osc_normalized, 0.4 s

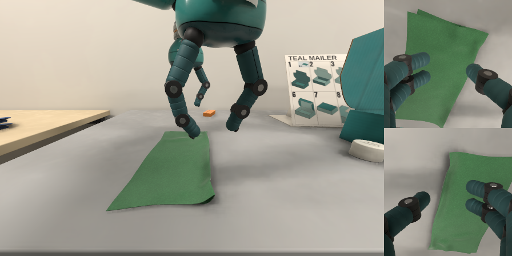R 351 -28 106, 4 1 -100, -19 98 1, 39, tips 0 -29 146, 12 28 147, -12 28 147. L 553 14 106, -3 -1 -100, 18 -98 1, 40, tips 0 29 145, 12 -28 147, -12 -28 147. Base. Head 0 19. Camera 189 0 152, 95 0 -33, 0 -100 0

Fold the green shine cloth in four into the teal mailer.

[0.089, -0.096, 0.129, 0.005, -0.049, 0.418, 0.37, 0.000, 0.000, 0.000, 0.000, 0.000, 0.000, 0.000, 0.000, 0.000, -0.084, 0.215, 0.129, -0.011, 0.045, 0.422, 0.36, 0.000, 0.000, 0.000, 0.000, 0.000, 0.000, 0.000, 0.000, 0.000, 0.000, 0.000, 0.000, 0.000, 0.000]
